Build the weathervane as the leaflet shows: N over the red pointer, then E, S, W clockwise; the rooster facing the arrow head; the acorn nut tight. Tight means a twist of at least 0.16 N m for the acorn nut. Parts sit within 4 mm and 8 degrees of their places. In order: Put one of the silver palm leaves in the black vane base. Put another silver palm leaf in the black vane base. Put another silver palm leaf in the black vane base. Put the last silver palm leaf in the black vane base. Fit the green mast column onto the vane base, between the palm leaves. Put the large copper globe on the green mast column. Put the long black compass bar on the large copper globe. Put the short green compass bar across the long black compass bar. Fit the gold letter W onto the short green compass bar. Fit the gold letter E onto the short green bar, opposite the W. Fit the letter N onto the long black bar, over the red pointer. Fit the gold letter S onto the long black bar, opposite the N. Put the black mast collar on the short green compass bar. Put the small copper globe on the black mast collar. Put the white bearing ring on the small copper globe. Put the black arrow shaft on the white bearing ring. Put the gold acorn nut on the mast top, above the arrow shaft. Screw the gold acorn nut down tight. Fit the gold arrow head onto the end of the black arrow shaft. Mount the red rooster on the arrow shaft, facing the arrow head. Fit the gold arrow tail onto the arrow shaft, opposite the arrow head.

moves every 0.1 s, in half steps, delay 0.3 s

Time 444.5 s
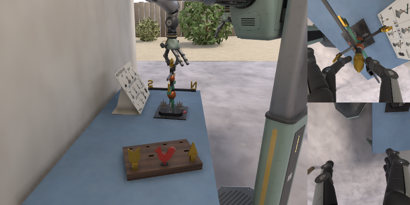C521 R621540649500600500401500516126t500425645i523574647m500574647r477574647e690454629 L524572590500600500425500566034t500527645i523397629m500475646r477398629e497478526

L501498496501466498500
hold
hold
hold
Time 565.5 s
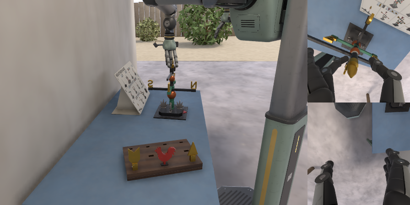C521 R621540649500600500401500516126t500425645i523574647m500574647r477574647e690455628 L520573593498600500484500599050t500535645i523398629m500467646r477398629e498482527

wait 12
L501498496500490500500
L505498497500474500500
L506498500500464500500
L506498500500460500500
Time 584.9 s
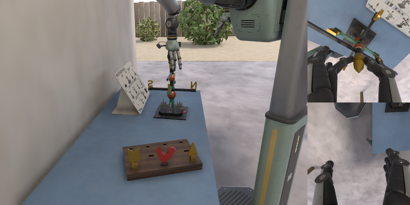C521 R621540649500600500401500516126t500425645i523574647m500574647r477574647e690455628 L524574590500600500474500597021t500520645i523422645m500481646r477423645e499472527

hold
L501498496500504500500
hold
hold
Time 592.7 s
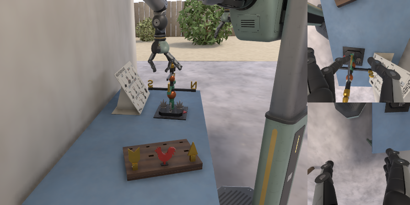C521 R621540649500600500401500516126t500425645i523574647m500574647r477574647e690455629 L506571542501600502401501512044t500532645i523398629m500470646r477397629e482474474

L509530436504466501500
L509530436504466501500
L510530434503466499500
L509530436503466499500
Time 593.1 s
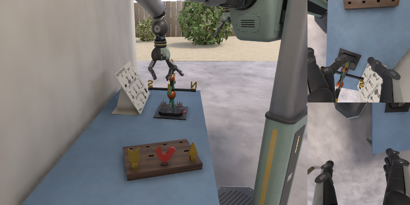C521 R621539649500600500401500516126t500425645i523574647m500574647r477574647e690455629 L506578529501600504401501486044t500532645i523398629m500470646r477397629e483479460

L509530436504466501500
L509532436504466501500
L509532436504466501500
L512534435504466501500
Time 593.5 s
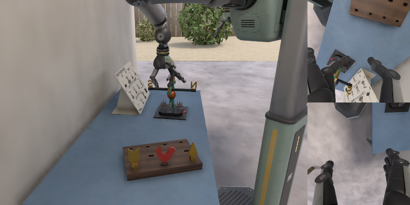C521 R621539649500600500401500516126t500425645i523574647m500574647r477574647e690455629 L508584515500600506408502461044t500532645i523398629m500470646r477397629e487485444

L512532435504466501500
L509532436504466501500
L509534436504466501500
L509534436503466503500
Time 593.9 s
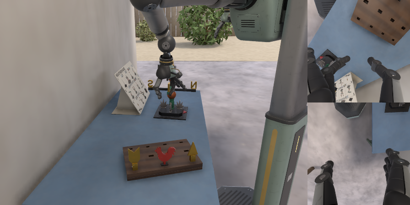C521 R621539649500600500401500516126t500425645i523574647m500574647r477574647e690455629 L510592501497600509421503438044t500532645i523398629m500470646r477397629e496488428

L513532437503466503500
L518528441503466503500e537484461
L522524442503466503500e530476470
L524524443503466503500e524474476
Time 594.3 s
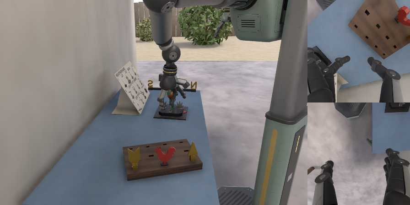C521 R621539649500600500401500516126t500425645i523574647m500574647r477574647e690455629 L512600487493599510440503420044t500532645i523398629m500470646r477397629e506488415

L527524446503466505500e517476484
Re498500499 L529522446505466506500e508476494
L531522447505466506500e497480503
L541520442502464507500e491488508
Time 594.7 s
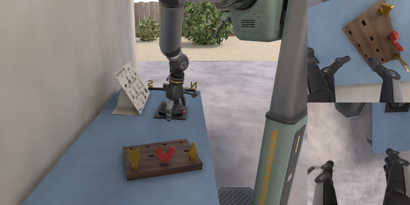C521 R621539649500600500401500516126t500425645i523574647m500574647r477574647e690454629 L516606474488599509464504407044t500532645i523398629m500470646r477397629e512483410

L539514447503464509500e480500519
L540518452502466507500e471522527
L538520453502468507500e468540530
L537530455501468509500
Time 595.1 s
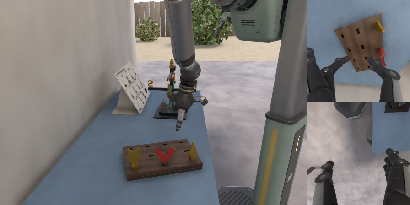C521 R621540649500600500401500516126t500425645i523574647m500574647r477574647e690456629 L524611463481598507489505401044t500532645i523398629m500470646r477397629e510481412

L535540456500470508500
L522548471501482504500e487574527
L510552488501494503500e497556516
L505540497e501538509
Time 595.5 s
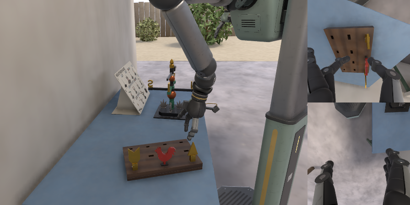C521 R621540649500600500401500516126t500425645i523574647m500574647r477574647e690455629 L532616452475597502514505401044t500532645i523398629m500470646r477397629e503494419

L503526499e503522505
L502512501
hold
hold
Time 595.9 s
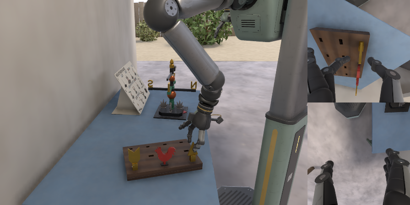C521 R621539649500600500401500516126t500425645i523574647m500574647r477574647e690455629 L534626450474596501519506402044t500532645i523398629m500470646r477397629e503503422

hold
hold
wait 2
L502500501
hold
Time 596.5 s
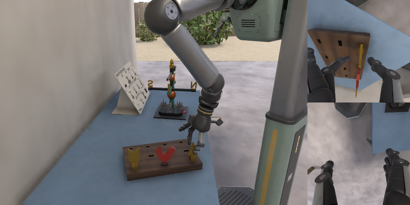C521 R621539649500600500401500516126t500425645i523574647m500574647r477574647e690455629 L534627450474596501519506402044t500532645i523398629m500470646r477397629e503503422

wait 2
L503502499
L503506499t500498500m500501500
L503510499t500497499i500500501m500504499
L503516499500498500500t500499500i500499500m500501500
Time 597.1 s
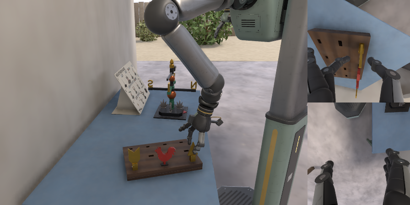C521 R621539649500600500401500516126t500425645i523574647m500574647r477574647e690455629 L534627450474596501519506402044t500532645i523398629m500470646r477397629e503503422

L505520497t500499500m500501500
L505522497t500494499i500502502m500507499r500502501
L503524497t500499500i500500499m500500501r500501500
L503522497t500497501m500502501r500499499
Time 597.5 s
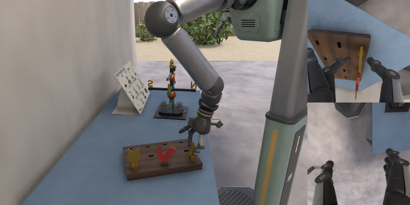C521 R621539649500600500401500516126t500425645i523574647m500574647r477574647e690455629 L534631450474596501520506402040t500530645i523398629m500472646r477397629e503506423

L503520497t500498500i500501500m500503500r500499499
L505518497t500492499i500501501m500512497r500503503
L503512499t500498500i500496497m500502500r500500501
L503508499t500496499i500496496m500504499
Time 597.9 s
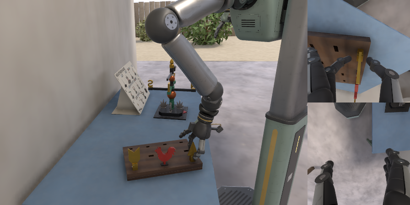C521 R621539649500600500401500516126t500425645i523574647m500574647r477574647e690455629 L535636449474596501520506402034t500527645i523401632m500475647r477397629e504511425

Lt500501501m500496502
Li500498498
Lr500498498
Lm500498500r500498498
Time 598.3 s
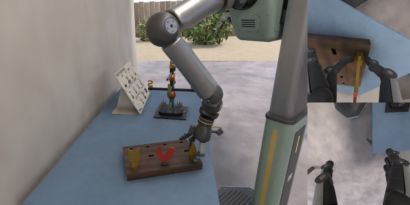C521 R621539649500600500401500516126t500425645i523574647m500574647r477574647e690455629 L535638449474596501520506402025t500523644i523399630m500481646r477399630e504512425

Lt500498500m500502500
Lt500494500m500506500
hold
Lt500494500m500506500r500498498
Lt500494500m500506500
Lt500494500m500506500
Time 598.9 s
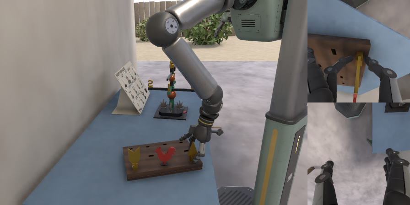C521 R621539649500600500401500516126t500425645i523574647m500574647r477574647e690455629 L535638449474596501520506402023t500522645i523397629m500481647r477399631e504512425

Lt500494500m500506500
Lt500496498i500501501m500507497r500498498
L500500500t500489495i500505504m500518491r500501500
Lt500483491i500506505m500527485r500504503
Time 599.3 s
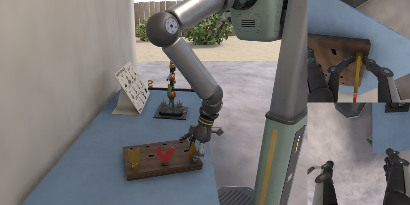C521 R621539649500600500401500516126t500425645i523574647m500574647r477574647e690455629 L535638449474596501520506402013t500516646i523397629m500486648r477400631e504512425

Lt500481491i500506505m500528485r500506504
Lt500481491i500506505m500528485r500505503
Li500506505r500503502
Li500507505
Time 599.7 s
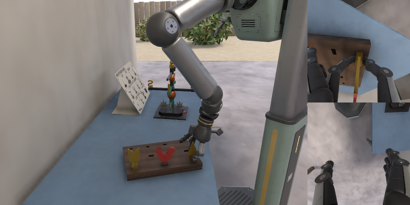C521 R621539649500600500401500516126t500425645i523574647m500574647r477574647e690455629 L535638449474596501520506402010t500515645i523403633m500488647r477407637e504512425

Li500507504
Li500506504r500498499
L503498499i500506504
L503496499i500506504
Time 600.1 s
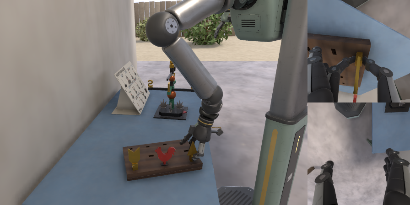C521 R621539649500600500401500516126t500425645i523574647m500574647r477574647e690455629 L535638449474596501520506402010t500515645i523411639m500488647r477413641e504512425

L502492501i500503502
L500490500
L500488500i500499499
L501486498
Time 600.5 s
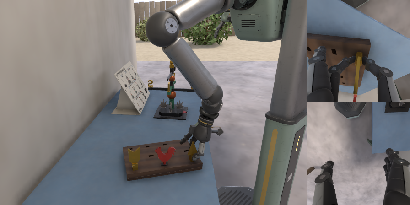C521 R621539649500600500401500516126t500425645i523574647m500574647r477574647e690455629 L535637449474597501520506402010t500515645i523417643m500488647r477411640e504512425

L501484498
L500482500i500501500
L500482500i500503501
L502480501
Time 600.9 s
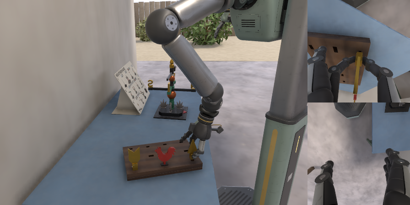C521 R621539649500600500401500516126t500425645i523574647m500574647r477574647e690455629 L535635449474597501520506402010t500515645i523416643m500488647r477411640e504510424

L503482499i500504502
L503484497
L503474497
L500464500501500498500
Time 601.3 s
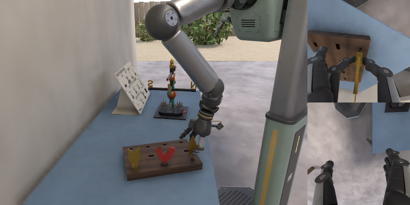C521 R621539649500600500401500516126t500425645i523574647m500574647r477574647e690455629 L535631450474596501520506402010t500515645i523419644m500488647r477411640e503507423

L495458511500494492500
L487458523502490488500
L482464530505486483500
L482470532507484479500
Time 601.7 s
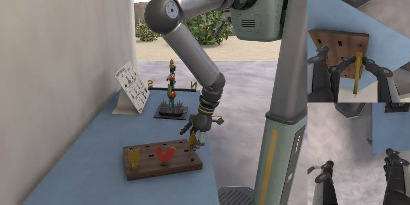C521 R621539649500600500401500516126t500425645i523574647m500574647r477574647e690455629 L534624450476597500521506402010t500515645i523422645m500488647r477411640e503499421

L482472532507484479500
L480474530506484481500
L480474531507484479500
L480474531508484480500
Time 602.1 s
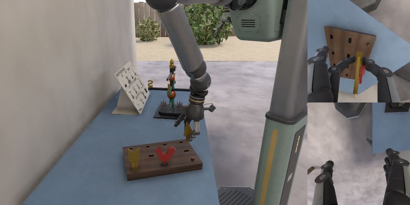C521 R621540649500600500401500516126t500425645i523574647m500574647r477574647e690455629 L531617458489599503532506406010t500515645i523422645m500488647r477411640e504484418

L480474531508484480500e512480489
L480474531508484480500
L479474533510484482500
L482476532510486482500
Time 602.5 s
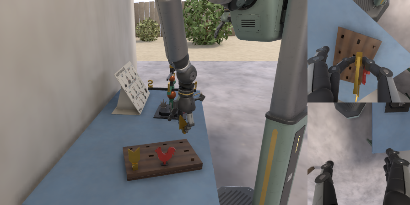C521 R621540649500600500401500516126t500425645i523574647m500574647r477574647e690455629 L526612465504600508545506411010t500515645i523422645m500488646r477411640e506478416

L481476534512486483500
L481476536512484483500
L485480535512484483500
L487482534514484483500
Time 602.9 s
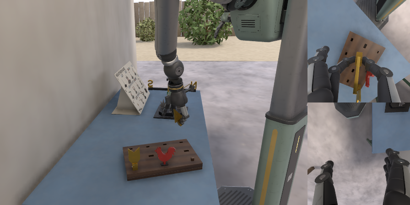C521 R621539649500600500401500516126t500425645i523574647m500574647r477574647e690455629 L522606473516597517555505417010t500515645i523422645m500488646r477411640e508475414

L489480534514484483500
L491480537513484485500
L490482539513484485500
L489482541515484486500
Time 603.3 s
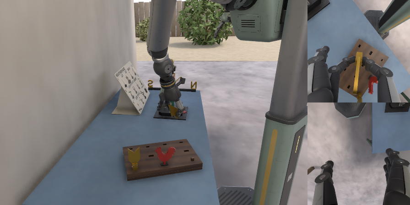C521 R621539649500600500401500516126t500425645i523574647m500574647r477574647e690455629 L519602481526592528566505425010t500515645i523422645m500488646r477411640e508475414

L492482539515484486500
L493482537515484486500
L493482537517484486500
L493484537517484486500
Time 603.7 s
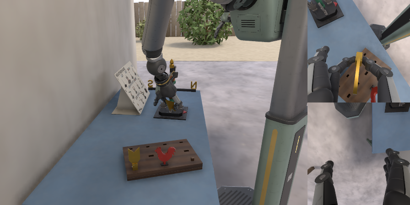C521 R621539649500600500401500516126t500425645i523574647m500574647r477574647e690455629 L516598490532586541575504434010t500515645i523422645m500488646r477411640e507476415

L494484538517484486500
L494484538516484488500
L493484537518484489500
L491484537518484489500
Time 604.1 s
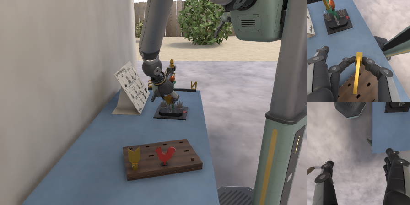C521 R621539649500600500401500516126t500425645i523574647m500574647r477574647e690455629 L515594499534576555583503444010t500515645i523422645m500488646r477411640e507478415

L491484537518482489500
L493482537518482491500
L494484538518484491500
L496484541519484491500
